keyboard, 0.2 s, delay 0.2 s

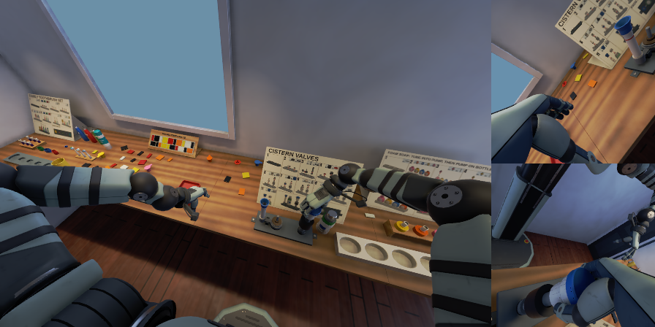R 253 572 319, 0 100 0, -95 -1 -30, 33, tips 12 17 104, 18 64 105, 3 61 105, -10 58 102. L -176 560 344, 0 100 0, -36 0 -93, 81, tips 13 10 103, 18 -89 104, 3 -89 105, -11 -90 102. Base. Head 16 44. Camera 751, 0 70 72, 100 0 0

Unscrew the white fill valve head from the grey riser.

R> e22 z19 thumb -1 -8 0 index 0 6 0 middle 1 5 0 ring 0 8 0
